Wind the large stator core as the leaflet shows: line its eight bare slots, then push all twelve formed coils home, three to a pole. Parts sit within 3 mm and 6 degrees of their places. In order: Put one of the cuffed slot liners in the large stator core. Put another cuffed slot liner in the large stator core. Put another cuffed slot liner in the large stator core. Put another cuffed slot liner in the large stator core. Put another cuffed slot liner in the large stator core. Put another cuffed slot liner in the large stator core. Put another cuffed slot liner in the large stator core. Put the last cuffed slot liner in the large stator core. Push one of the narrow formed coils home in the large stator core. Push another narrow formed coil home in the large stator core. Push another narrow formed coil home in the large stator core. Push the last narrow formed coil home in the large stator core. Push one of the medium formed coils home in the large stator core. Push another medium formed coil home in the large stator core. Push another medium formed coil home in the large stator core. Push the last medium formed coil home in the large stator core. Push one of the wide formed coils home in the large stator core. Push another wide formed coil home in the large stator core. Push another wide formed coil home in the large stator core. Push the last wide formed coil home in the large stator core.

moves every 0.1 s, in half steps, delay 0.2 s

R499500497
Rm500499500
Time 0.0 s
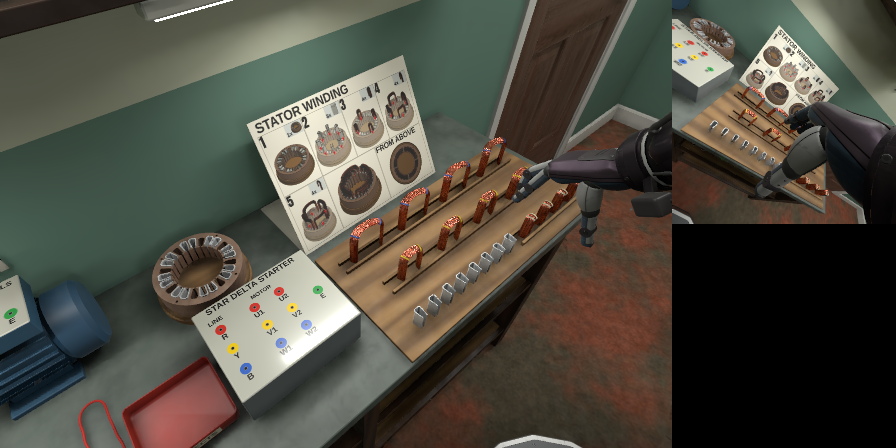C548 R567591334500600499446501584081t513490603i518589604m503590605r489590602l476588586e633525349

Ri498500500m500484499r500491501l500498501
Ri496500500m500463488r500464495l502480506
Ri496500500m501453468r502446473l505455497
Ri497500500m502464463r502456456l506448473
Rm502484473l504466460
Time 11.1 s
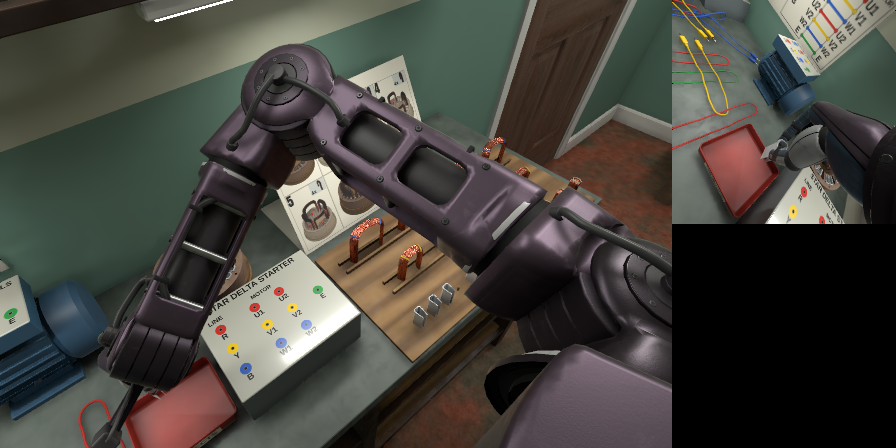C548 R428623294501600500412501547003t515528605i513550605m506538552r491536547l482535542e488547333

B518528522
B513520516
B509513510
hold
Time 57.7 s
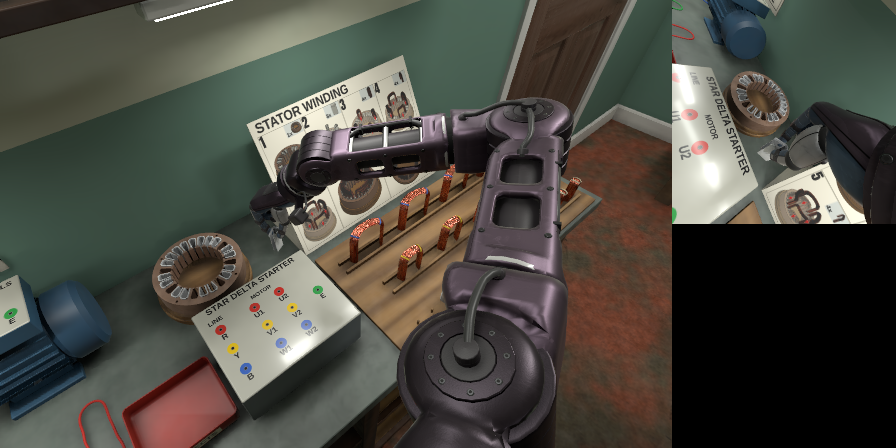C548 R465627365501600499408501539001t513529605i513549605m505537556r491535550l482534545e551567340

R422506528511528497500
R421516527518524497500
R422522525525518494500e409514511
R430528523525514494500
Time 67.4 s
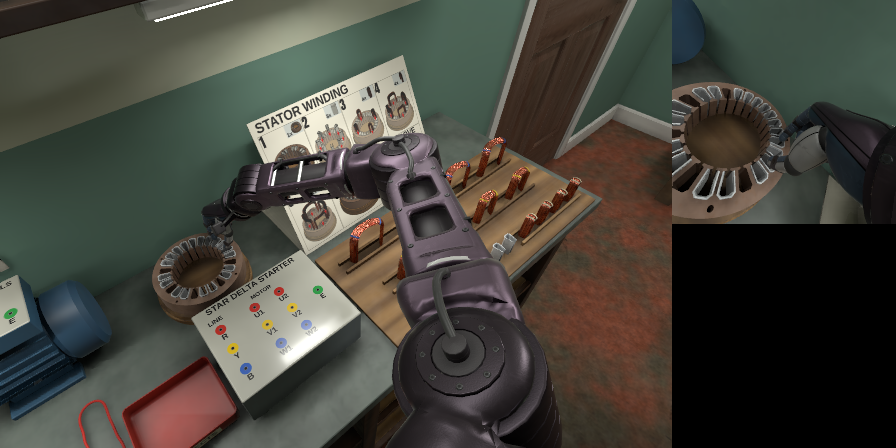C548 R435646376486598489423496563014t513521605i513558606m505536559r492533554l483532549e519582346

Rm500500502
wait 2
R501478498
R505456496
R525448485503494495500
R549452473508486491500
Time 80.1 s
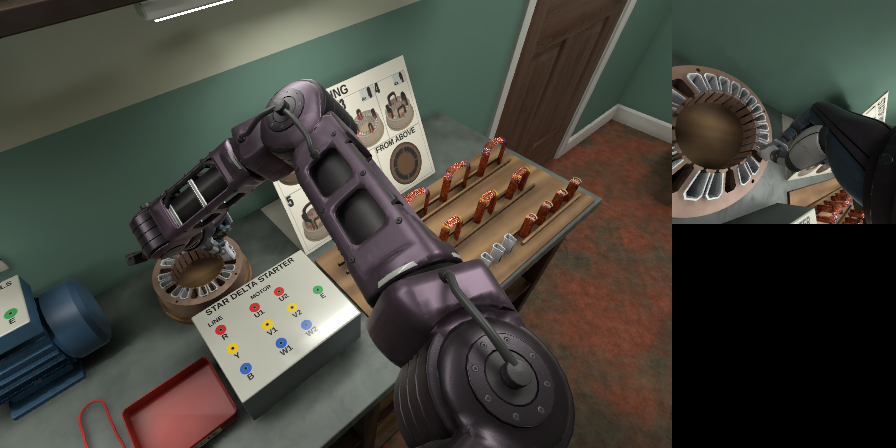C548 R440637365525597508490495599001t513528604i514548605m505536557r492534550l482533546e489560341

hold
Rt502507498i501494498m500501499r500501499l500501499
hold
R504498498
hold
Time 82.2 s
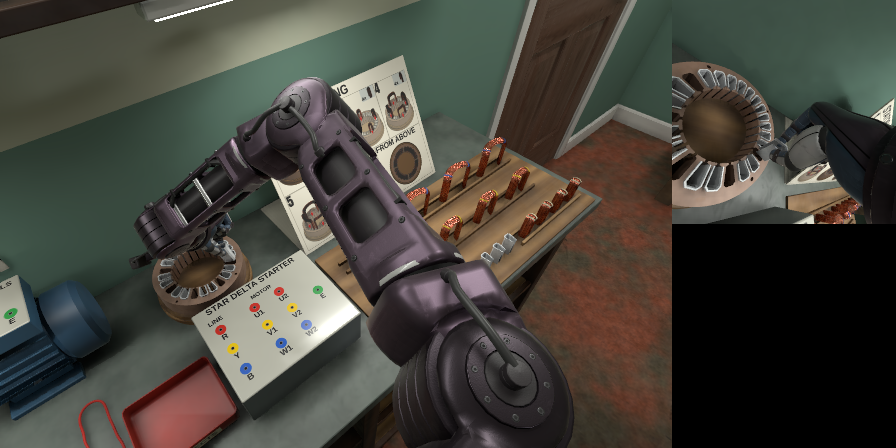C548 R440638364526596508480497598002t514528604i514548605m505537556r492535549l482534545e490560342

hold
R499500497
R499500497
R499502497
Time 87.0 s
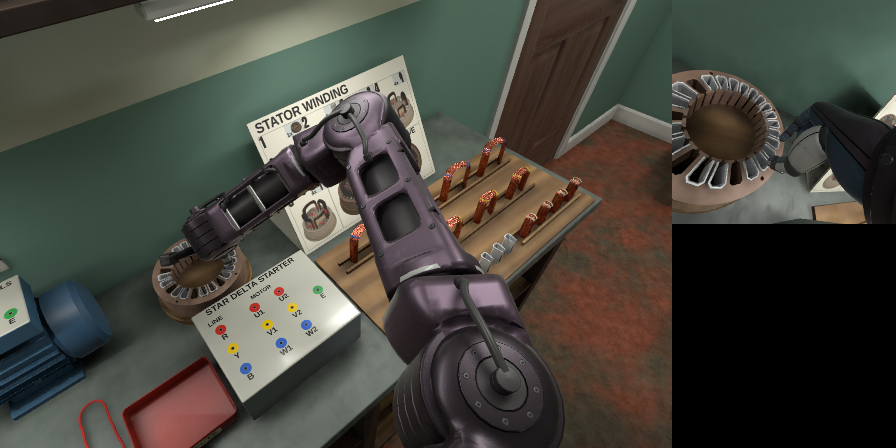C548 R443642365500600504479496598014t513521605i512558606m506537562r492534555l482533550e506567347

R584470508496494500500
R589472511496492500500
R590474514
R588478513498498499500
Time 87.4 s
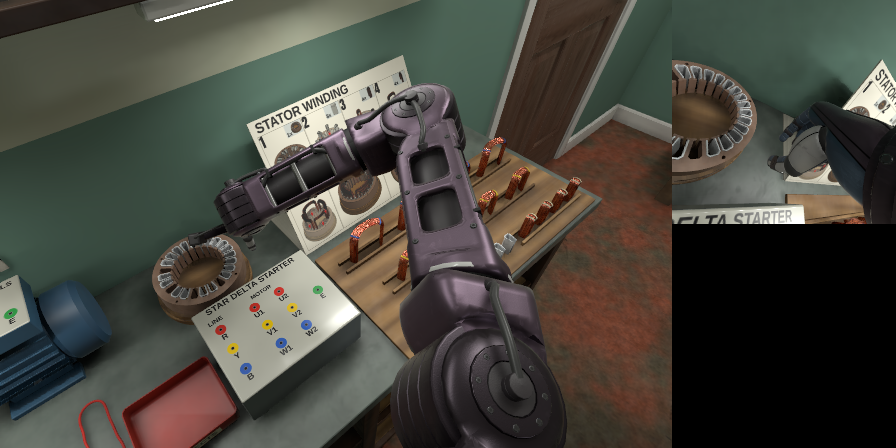C548 R457634367500600502475498597014t513521605i512558606m506537562r492534555l482533550e525566347

R586482512497502498500
R586490512498514499500
R590498514498524499500e570522465
R590500514500528500500e563508465
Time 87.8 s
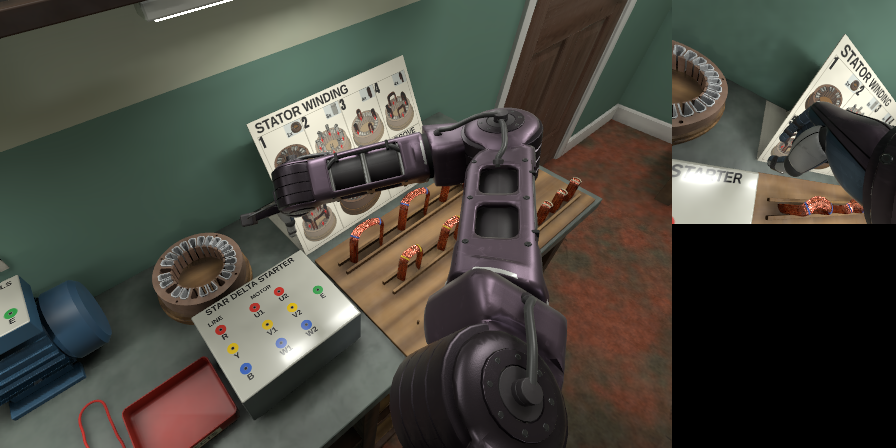C548 R476629370500600500473500596014t513521605i512558606m506537562r492534555l482533550e548573342

R592500514500528500500e559496463
R592500514501528498500e555488463
R590500514501528498500e548478466
R590500514501528498500e544468466
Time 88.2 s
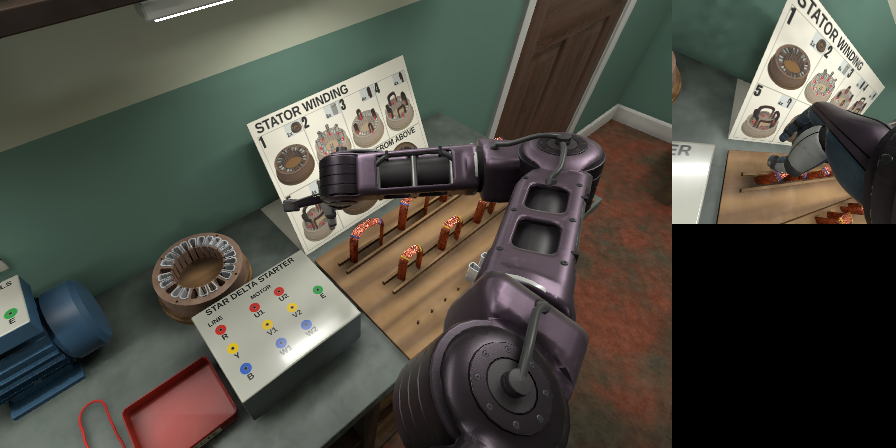C548 R493629373500600499489501599014t513521605i512558606m506537562r492534555l482533550e562576334

R590498514498528499500e538462467
R591496512500530500500
R591500508501530498500
R580506495501530498500e523462470
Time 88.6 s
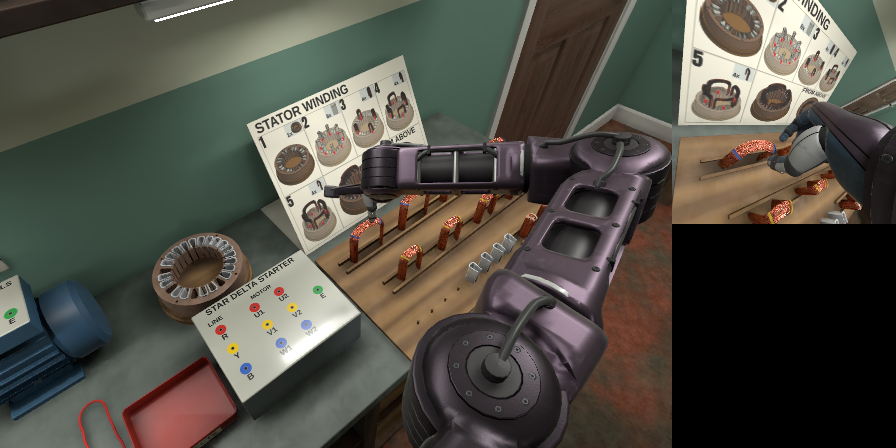C548 R515629376500600499512501599014t513521605i512558606m506537562r492534555l482533550e572570326

R568510480500530500500e514452476
R560514466498532499500e511456478
R557514460500534500500e507462481
R557516460501534498500e504464486
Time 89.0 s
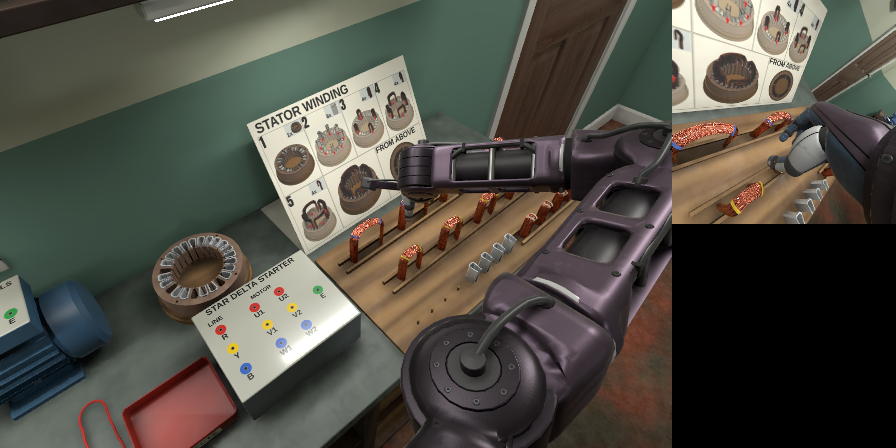C548 R531630376500600500531500595014t513521605i512558606m506537562r492534555l482533550e578562320

R556518461499534497500e503470488
R555520463498534499500e499472490
R556522461498534499500e498472492
R556520461500534500500
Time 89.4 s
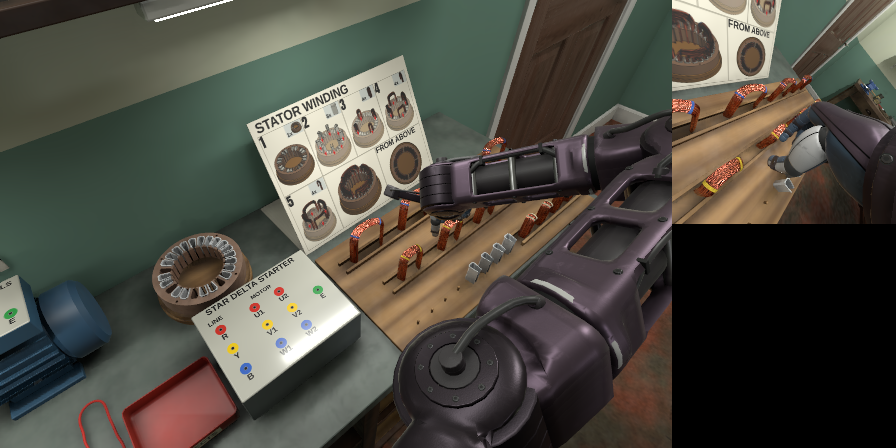C548 R543633368500600500553500585014t513521605i512558606m506537562r492534555l482533550e579555316

R554522460500532500500
R541530466500526500500
R530536478498518499500
R515538490498510499500
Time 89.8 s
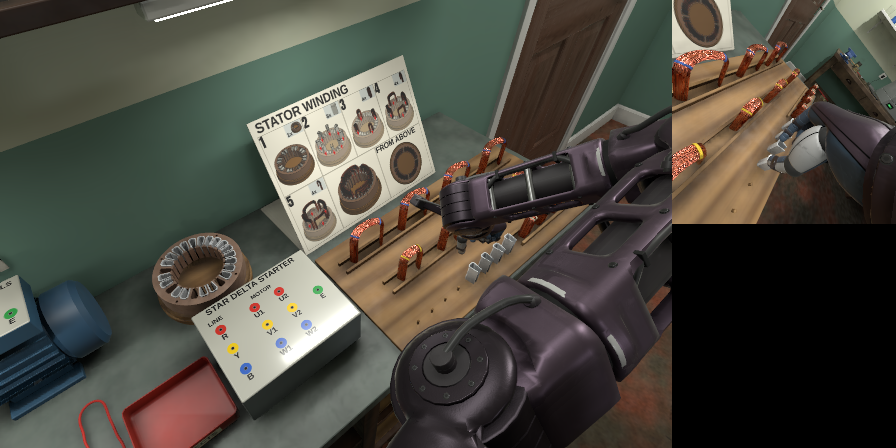C548 R557639359499600500574501567014t513521605i512558606m506537562r492534555l482533550e580551313

R504534498
R498520499
hold
hold
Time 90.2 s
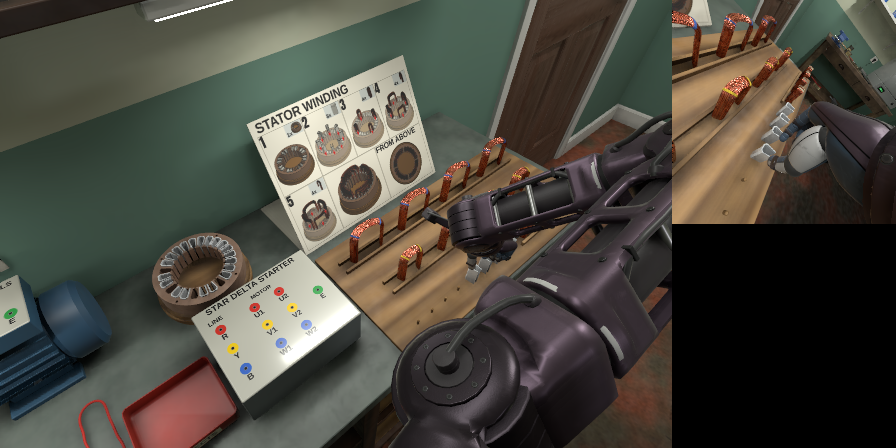C548 R561646356499600499580501560014t513521605i512558606m506537562r492534555l482533550e580554315

R498500499
R498500499
hold
hold
hold
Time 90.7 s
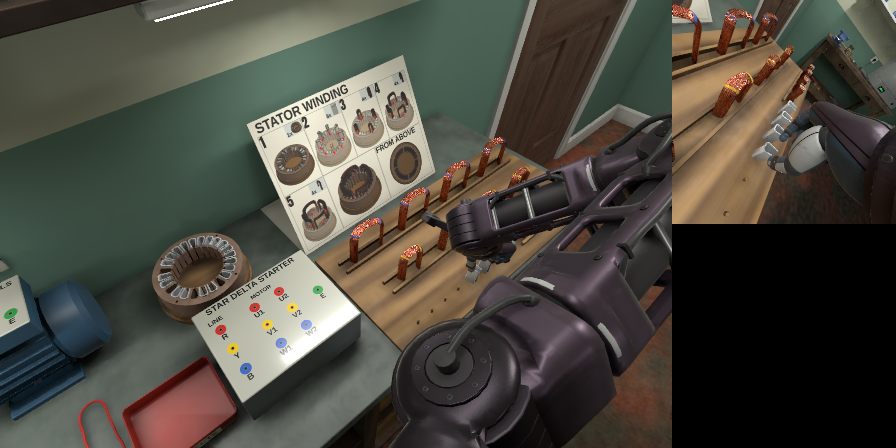C548 R561647356500600499580501560014t513521605i512558606m506537562r492534555l482533550e580555315

R496500500
hold
hold
R497498501
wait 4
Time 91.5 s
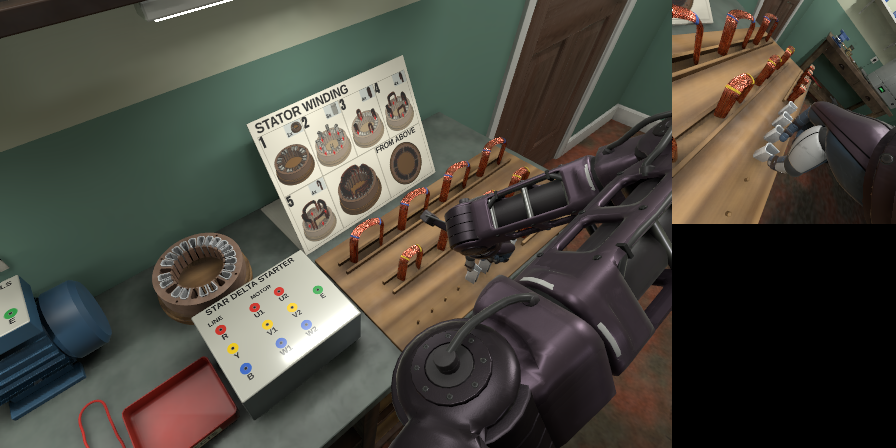C548 R561647356500600499580501560014t513521605i512558606m506537562r492534555l482533550e579555316

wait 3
R498504499
R498510499
R497516501
R497518501
R497516498
R498514499
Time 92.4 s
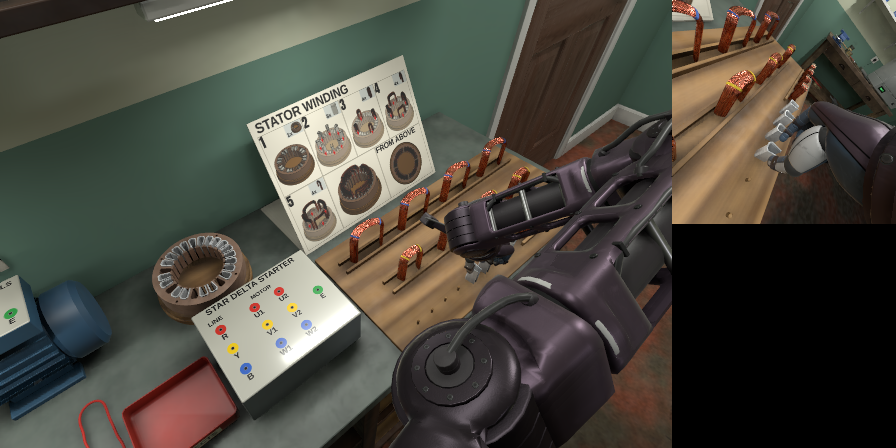C548 R561649356500600499580501560014t513521605i512558606m506537562r492534555l482533550e579556317

R498510499
R498506499
hold
R498500499
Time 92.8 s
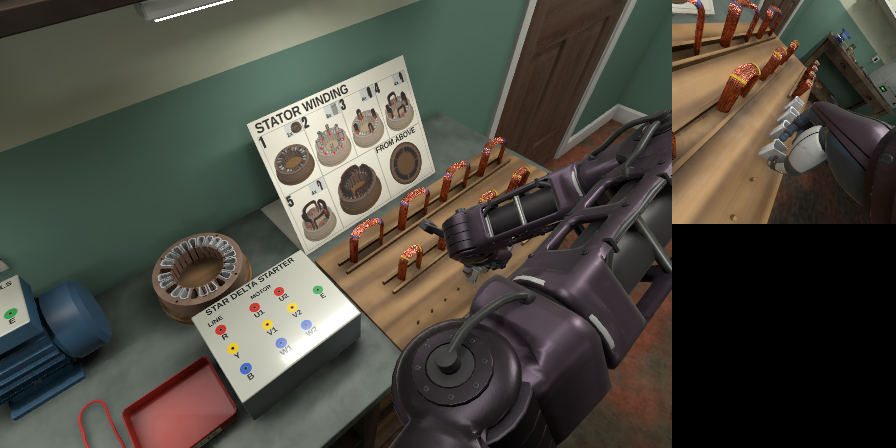C548 R561653356500600499580501560014t513521605i512558606m506537562r492534555l482533550e578558319

Rt500505500i501494500
hold
Rt500505500i501494500
Rt499505500i500494500
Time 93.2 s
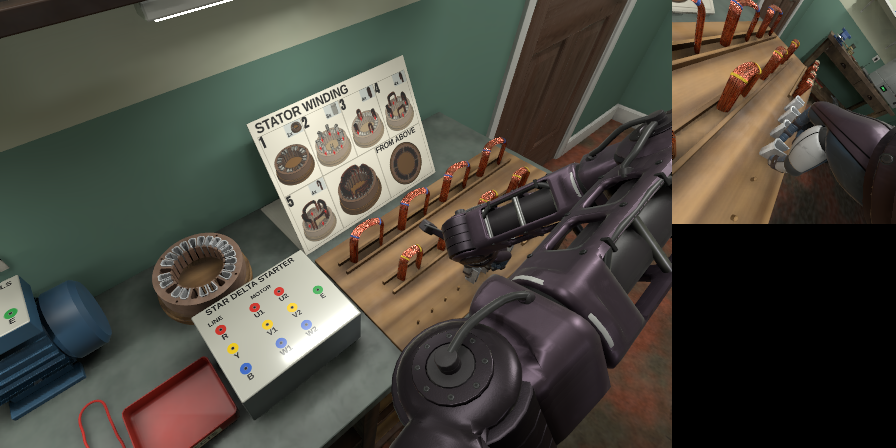C548 R561653356500600499580501560011t513523605i513555606m506537562r492534555l482533550e578558319

Rt500504500i500494500
Rt500505500i500494500
Rt500502499i500497499
Rt500507498i501493497m500499499r500500499l500500499
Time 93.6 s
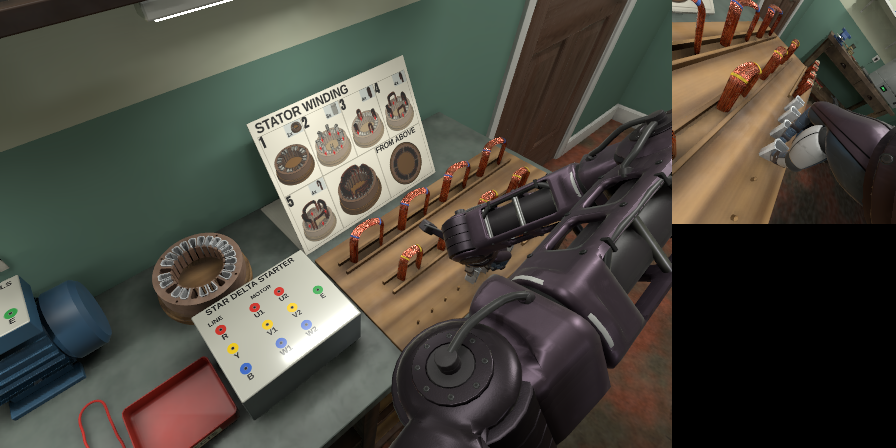C548 R561653356500600499580501560003t512527605i513549606m506537562r492534555l482533550e578558319

Rm500500497r500500497l501500498
Rt501508498i501492498
Ri501493498m500500497l501500498
R497496498m500500497r500500498l500500498
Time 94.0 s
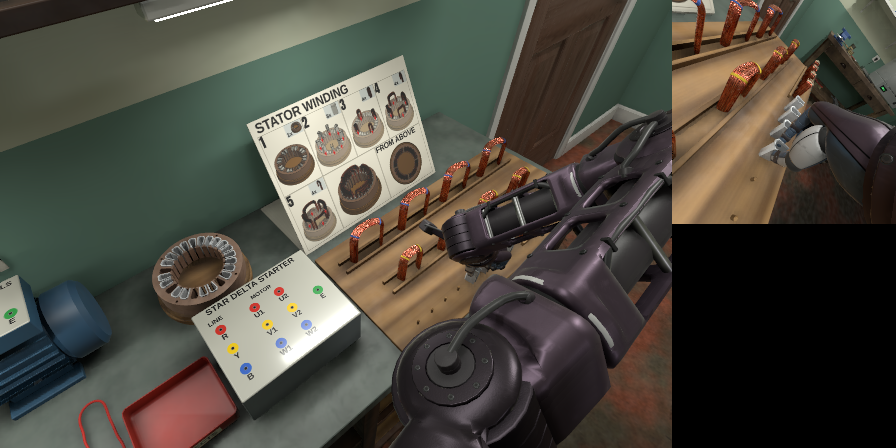C548 R561653356500600499580501560002t512528605i513548605m506537561r492534554l482533549e578558319

R496480500r500500498
R496462502
R491442507500494500500
R483432513500488500500m500500499r500501498l500501499
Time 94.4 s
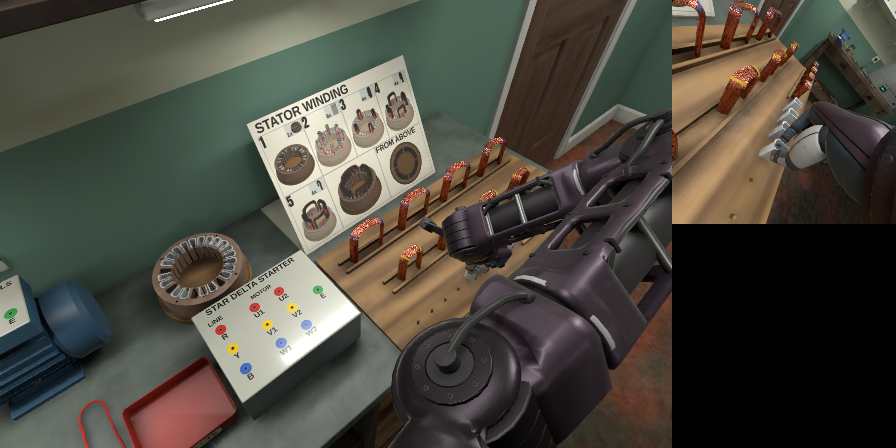C548 R561650356500600499580501560002t512528605i513548606m506537557r492534551l482533547e578557318

R472430523501482498500
R462434533501476498500
R456436541500472500500
R454440542502470501500
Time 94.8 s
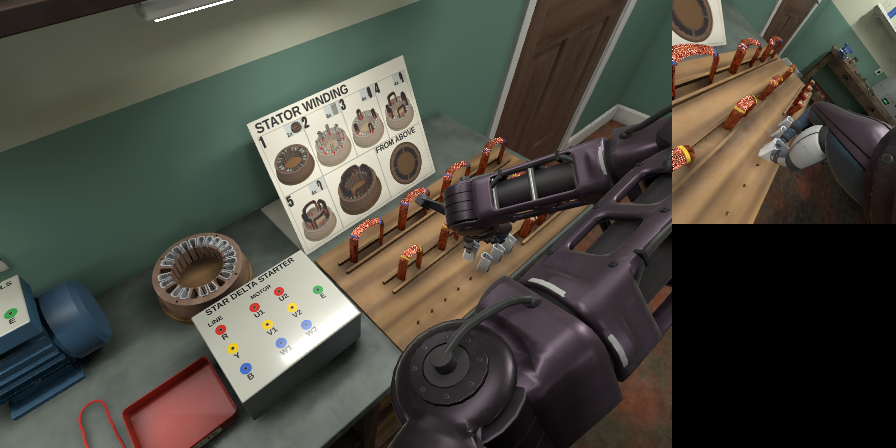C548 R557637360500600499574500568002t512528605i513548606m506537556r492535550l482534545e580550313

R443458536502468501500
R431480529500468500500
R420496524500466500500
R416500524500466500500
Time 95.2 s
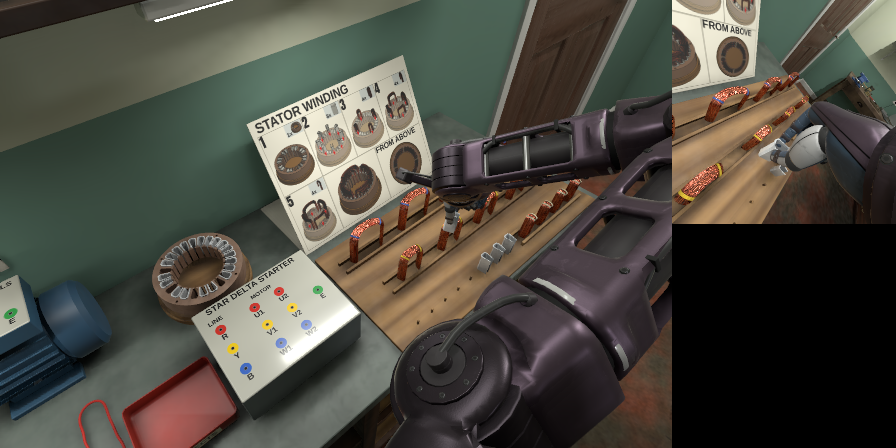C548 R546626369500600500557500582002t512528605i513548606m506537556r492535549l482534545e579547313

R415500521500466500500e477528538
R418500520502466501500
R418498520502466501500
R419498519500468500500
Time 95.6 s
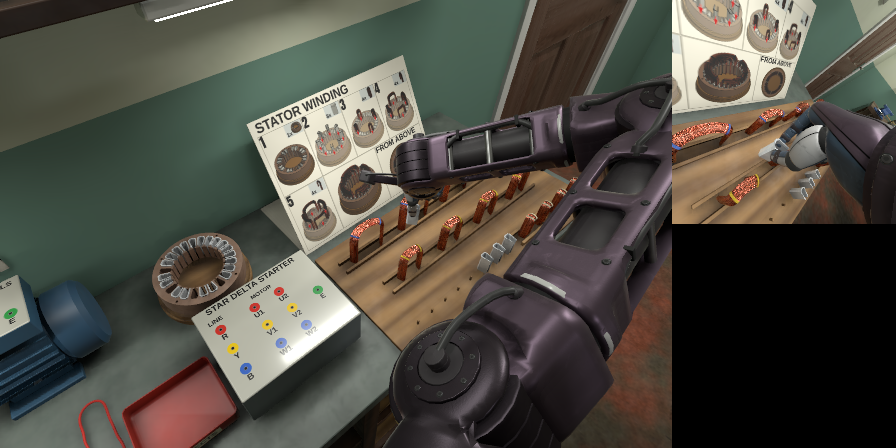C548 R531626373501600499537501593002t512528605i513548606m506537556r492535549l482534545e574551321

R418500509500470500500
R417500499502474501500
R415500491502478501500
R414498488499480502500
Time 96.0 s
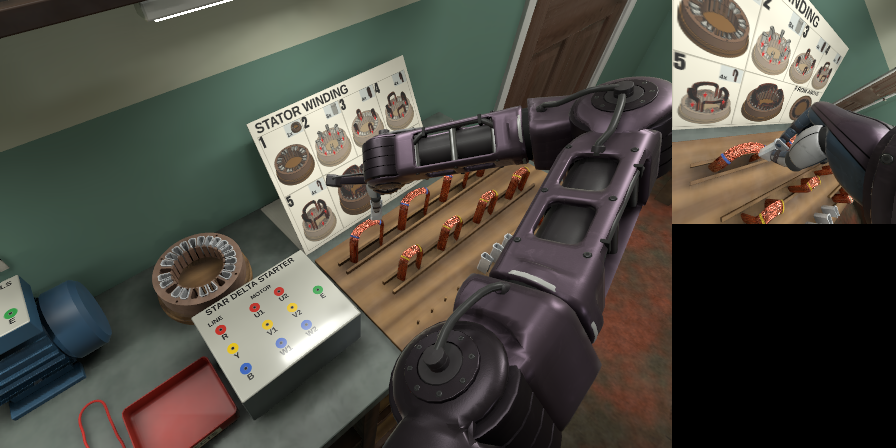C548 R512626377501600499512501599002t512528605i513548606m506537556r492535549l482534545e568556329

R415498486500480500500
R415498486500480500500
R416500484500480500500
R416500484502480501500
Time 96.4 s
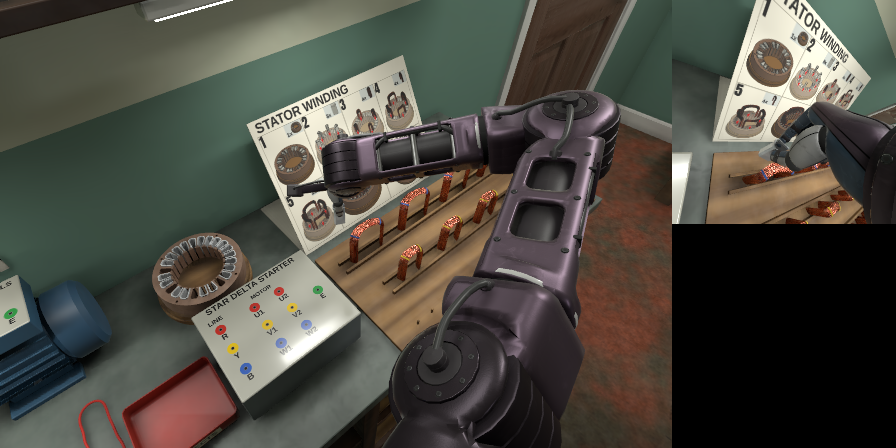C548 R495626375501600499497501600002t512528605i513548606m506537556r492535549l482534545e559563336

R414500483502480501500
R413502482499480502500
R413500482499482502500
R414500483500482500500
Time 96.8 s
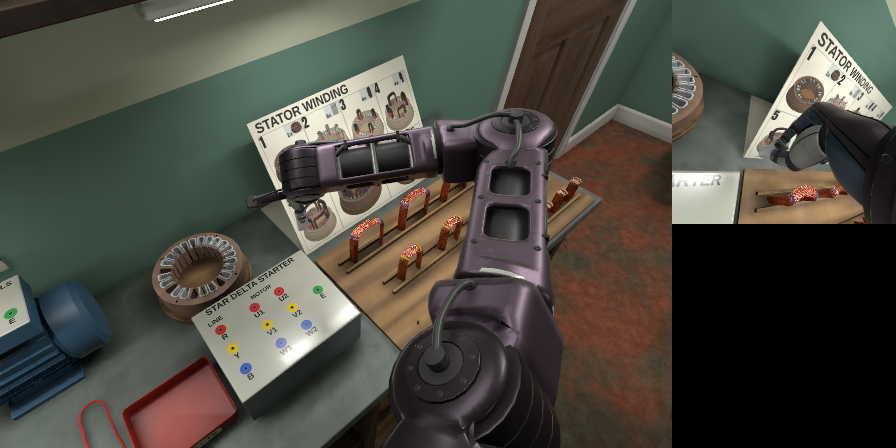C548 R477626373501600500482500598002t512528605i513548606m506537556r492535549l482534545e549572342

R414500483e430518516
R416500484e422494516
R414498483502502501500e415474514
R414498483502508501500e409470508
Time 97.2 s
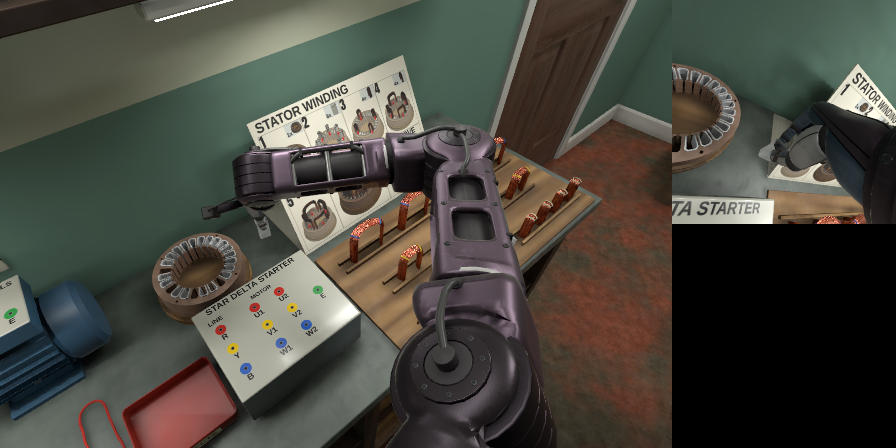C548 R458626370501600499473501596002t512528605i513548606m506537556r492535549l482534545e534579346

R413496485502510501500e406468502
R414498483500510500500e404474496
R414498483500510500500e405480487
R419498484501510503500
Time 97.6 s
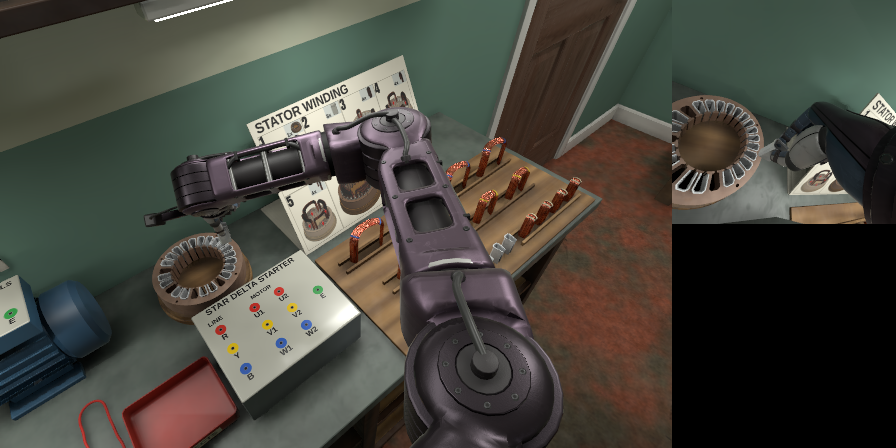C548 R442626367501600499477501597002t512528605i513548606m506537556r492535549l482534545e515573347

R425506481500508507500
R436514482499508513500
R445514486497506524500
R456520488496506530500
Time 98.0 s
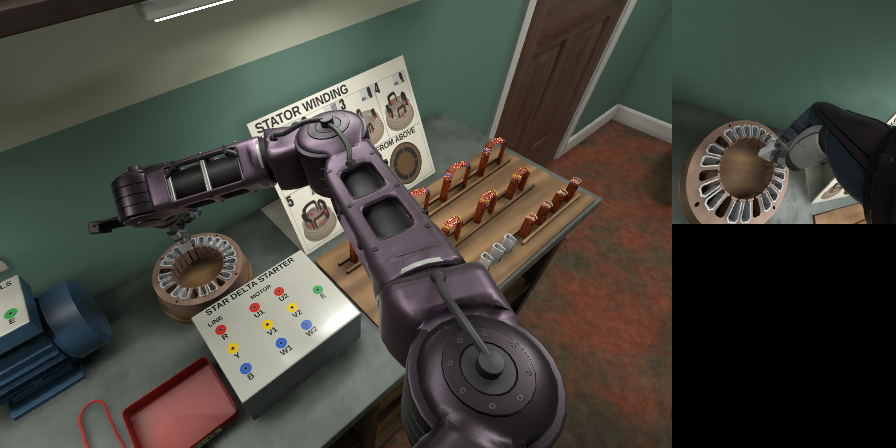C548 R425627364499600499484501599002t512528605i513548606m506537556r492535549l482534545e496571344

R464528490497504528500e486484496
R470532491497502524500
R481528496499502513500
R496530495
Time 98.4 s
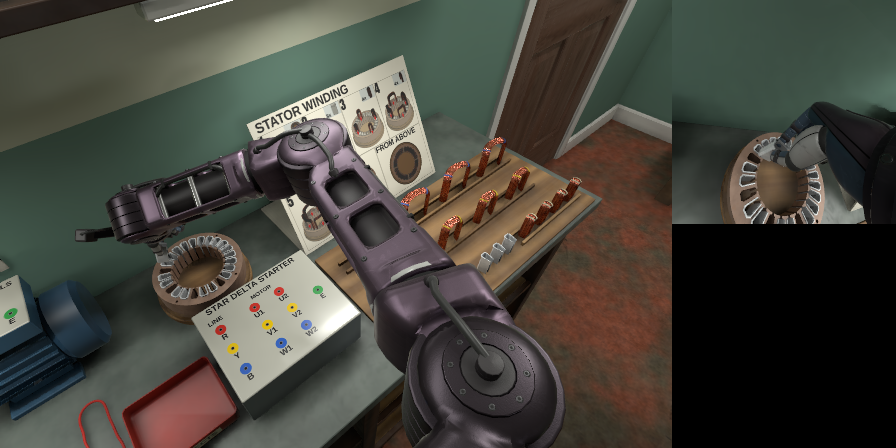C548 R413633361479598497488501599002t512528605i513548606m506537556r492535549l482534545e491573342

R501518498
hold
hold
R502498497
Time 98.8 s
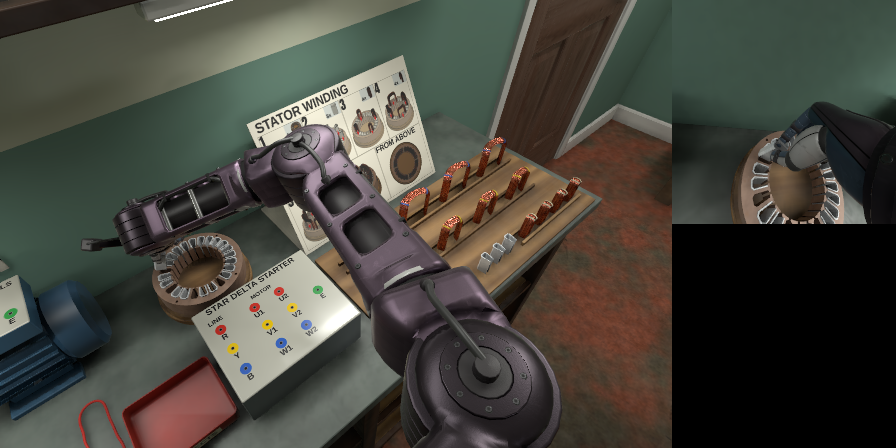C548 R411638361475597496489501599002t512528605i513548606m506537556r492535549l482534545e489575342

hold
Rt502508498i501494498
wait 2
R502498497
hold
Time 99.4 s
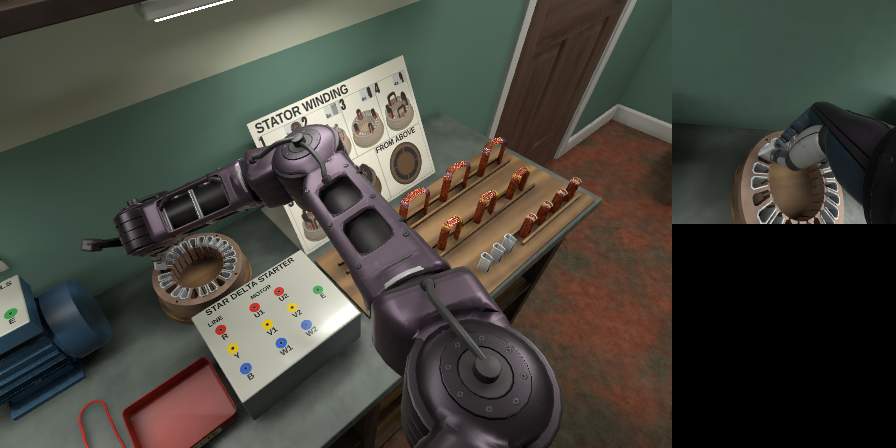C548 R412638361475597496488501599001t513529605i513548606m506537556r492535549l482534545e489575342

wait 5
R502498497
hold
hold
hold
R501498498502500501500
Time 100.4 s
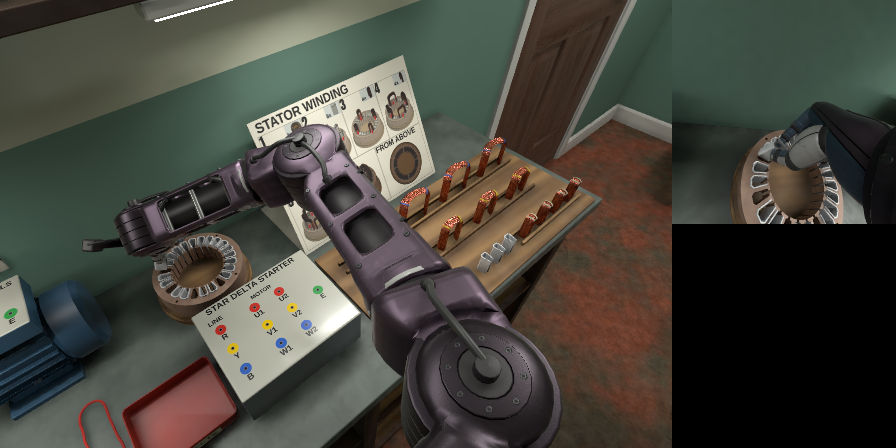C548 R412638361475597496488501599001t513529605i513548606m506537556r492535549l482534545e490575342

R504500498505496503500
R505504496507496504500
R503506495
R500504496
R499502497
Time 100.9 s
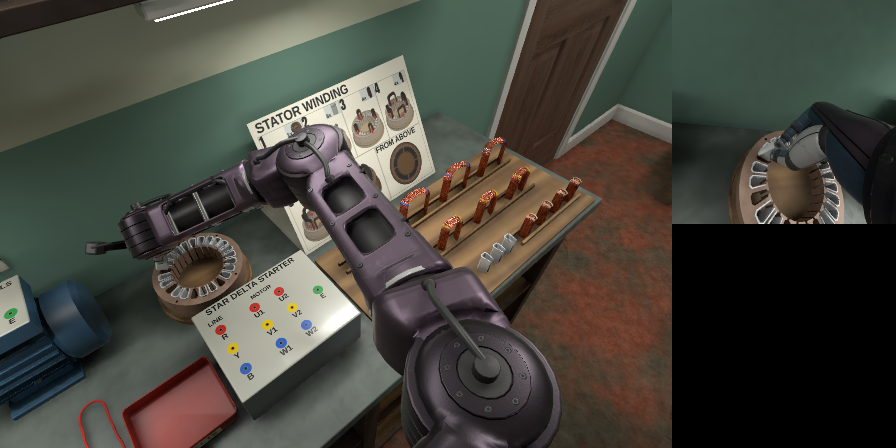C548 R412638361473596498487498599001t513529605i513548606m506537556r492535549l482534545e491575342

R499502497
R501502498
R501502498
R502502497
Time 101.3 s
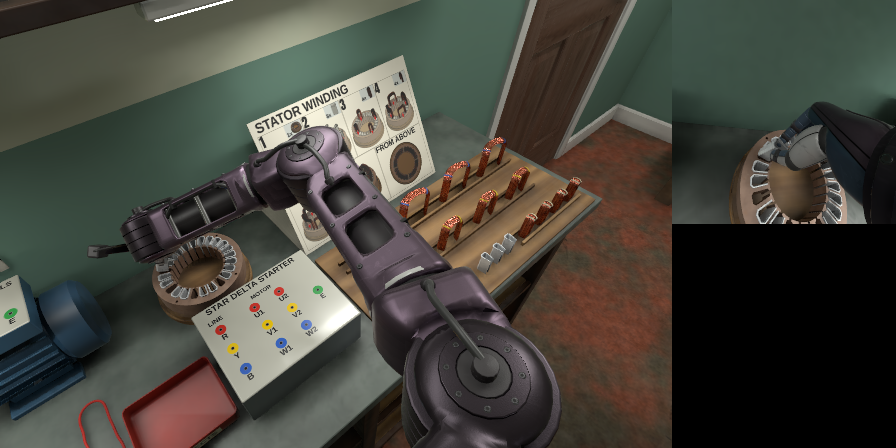C548 R412639361473596499487498599001t513529605i513548606m506537556r492535549l482534545e490576342

R502500497
R504500498499500497500
R501498498501500494500
R497498498502500489500t500507498i501493498
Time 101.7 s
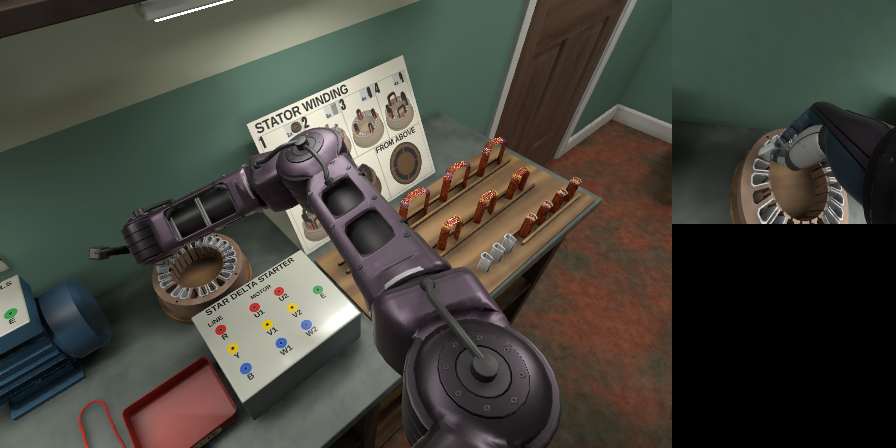C548 R412640361473596499487498599001t513529605i513548606m506537556r492535549l482534545e490576342

R495500497502500485500
R495500497502500485500
R495500497503500488500
R495502497502500489500
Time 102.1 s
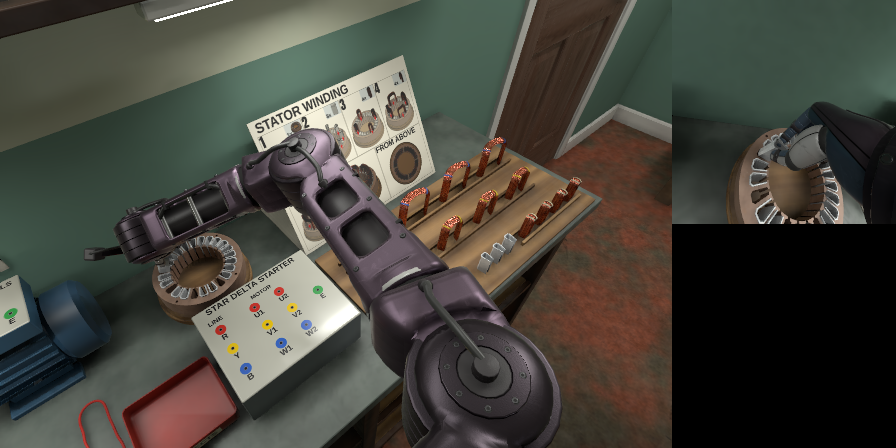C548 R412640361480598499487498599001t513529605i513548606m506537556r492535549l482534545e487576341

R495504497502500489500
R495506497503500488500
R495506497503500488500
R495504497502500489500
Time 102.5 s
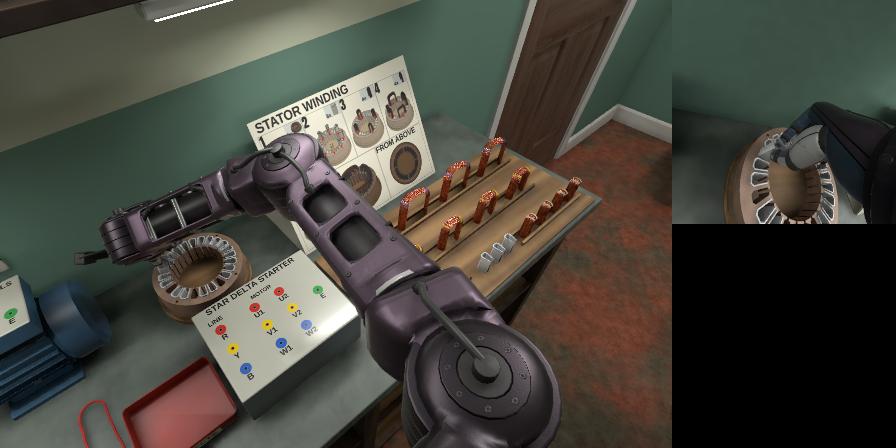C548 R411641361489599501486498599001t513529605i513548606m506537556r492535549l482534545e483576339

R497504498501500491500
R498508496501500494500
R499508497502500497500
R499506497501500498500
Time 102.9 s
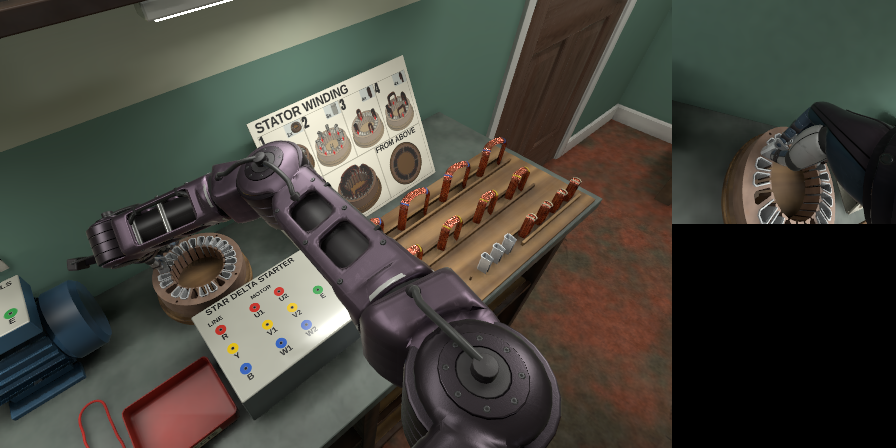C548 R410642361497600502486498599001t513529605i513548606m506537556r492535549l482534545e479576336

R501506498
R501506498
R501506498
R501506498
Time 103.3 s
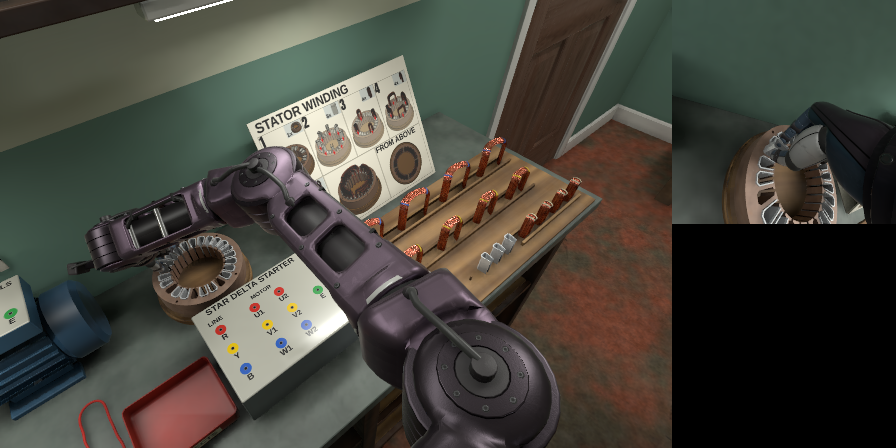C548 R410644361499600502486498599001t513529605i513548606m506537556r492535549l482534545e477578335

R502504497
R502502497
R501500498
hold
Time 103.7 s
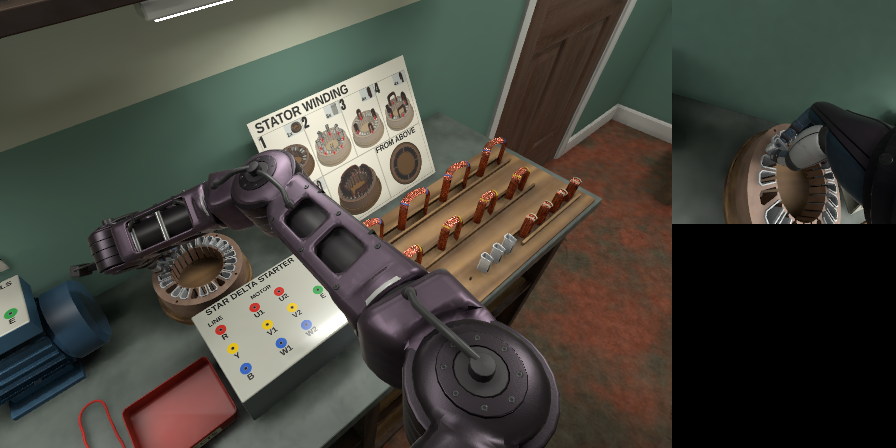C548 R410646360499600502486498599001t513529605i513548606m506537556r492535549l482534545e477578335

hold
Rt500505498i501494498
Rt500502500i500498500
Rt500499500i500501500
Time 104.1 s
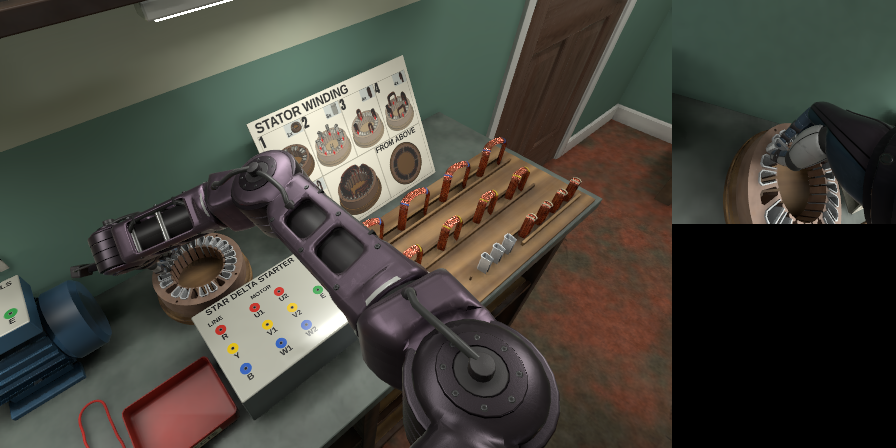C548 R410646361499600502486498599001t513529605i513548606m506537556r492535549l482534545e477579335

Rt500497500i500503500
Rt500495500i499505500
Rt500491499i499510499m500499502r500500502l500500501
Rt500495500i499508500m500499503r500500503l500499503
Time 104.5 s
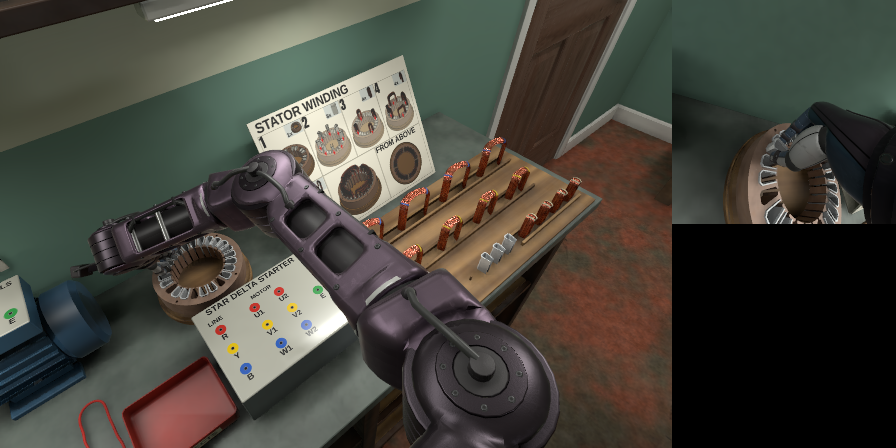C548 R410646361499600502486498599004t513527605i513549606m506537556r492535549l482534545e477579335

Ri500504500m500499503
Ri500501500m500499503r500500503l500499503
Rm500500502
hold
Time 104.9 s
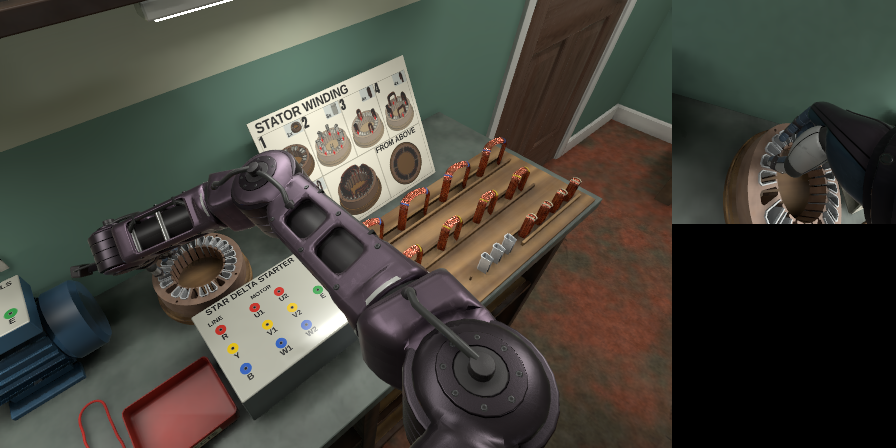C548 R410646361499600502486498599014t513520605i512558606m506536559r492535552l482533548e477579335

Rm499500502r500500501l500500501
Rm499500502
Rr500499501
Rm500501501r500499501
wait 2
R501476498
R504452498e508466510
R529442499498496499500e532446521
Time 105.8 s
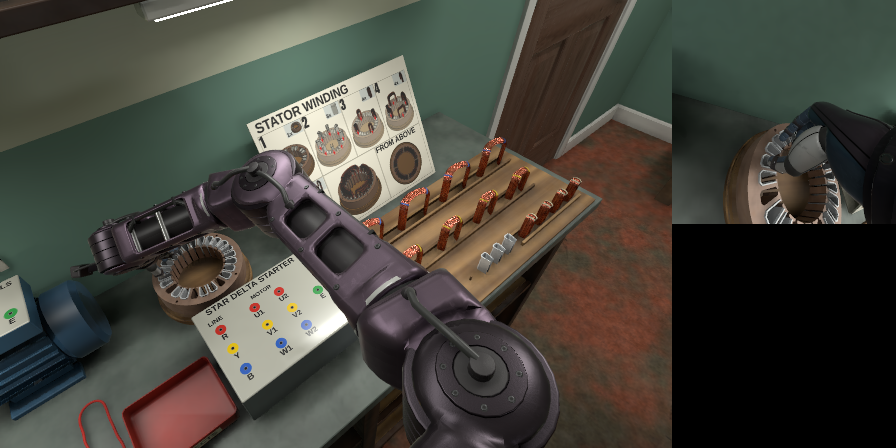C548 R410646361499600502486498599014t513520605i513558606m505536562r492534555l482533550e477579335

R558446500497492498500
R581448502497492498500
R590460503497492498500e589460535
R592468506498492499500e591458527
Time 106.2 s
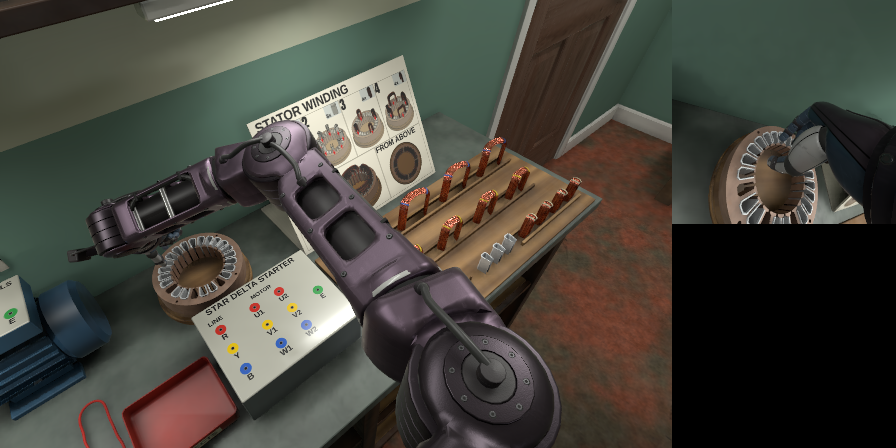C548 R416635361499600501483499599014t513520605i513558606m505536562r492534555l482533550e484569340

R593480509498492499500
R595494513498494499500
R596498516499494497500
R596500516499494497500
